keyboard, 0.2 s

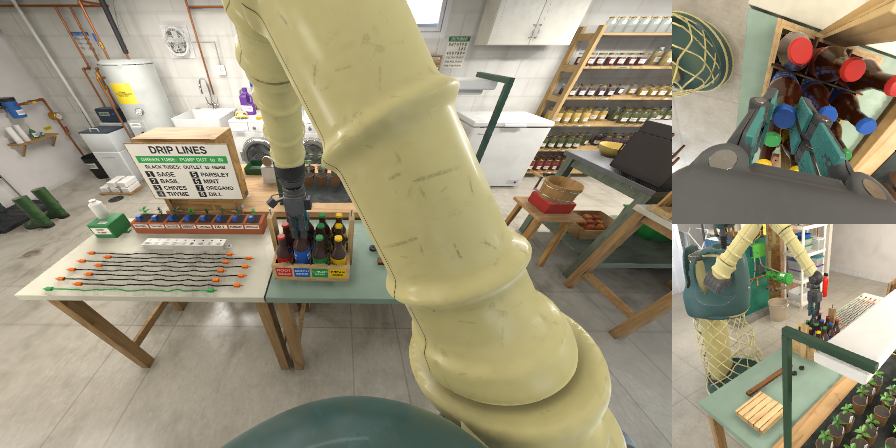R -123 493 588, 2 100 1, 3 -1 100, 27. Base. Camera 1515, 0 62 78, 100 0 0

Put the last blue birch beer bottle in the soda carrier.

> f22 x27
